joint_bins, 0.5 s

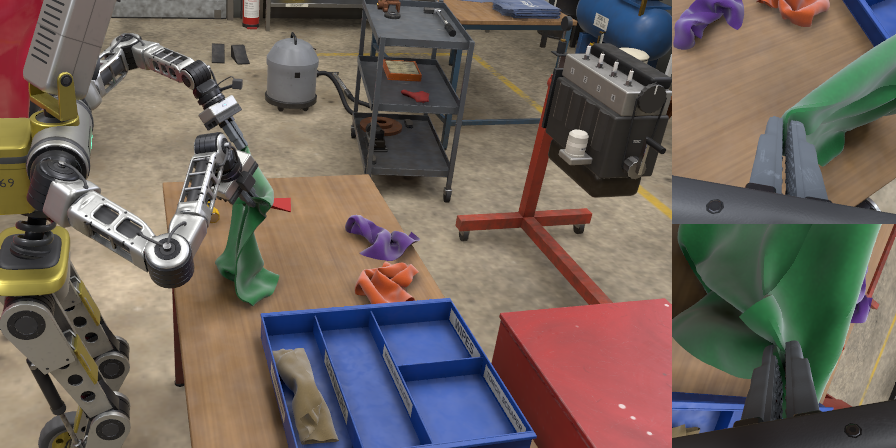R joints 70 44 -54 121 68 -85 -64, 466 -104 276, 48 36 -80, 59 55 59, 5. L joints 114 60 -102 120 87 -55 26, 473 150 304, 51 -40 -76, -61 -79 0, 5. Torso joints 433. Base. Camera 225 -1705 1130, 24 84 -49, 97 -23 7

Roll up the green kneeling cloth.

110 139 103 145 107 137 98 0 116 131 105 150 89 145 156 16 127 128 128 128
